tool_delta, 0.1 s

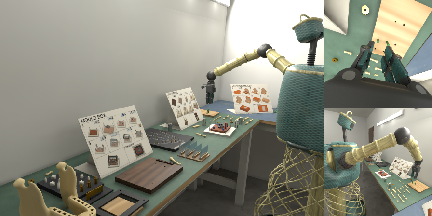R 450 490 2479, 0 100 -1, 50 1 87, 30. Base. Camera 1487, 1 22 97, 100 -4 0

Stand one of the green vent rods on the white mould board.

R516522510499501500500 B500500500
